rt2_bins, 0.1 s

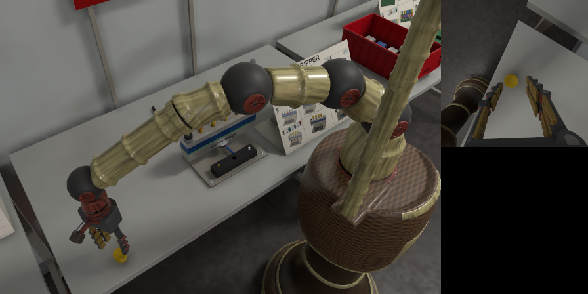R 388 693 84, 0 -1 -100, 93 37 0, 58. Base. Camera -195 831 1018, 50 -48 -72, -70 -72 -1

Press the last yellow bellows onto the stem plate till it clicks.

0 128 128 127 128 128 128 143 128 128 128
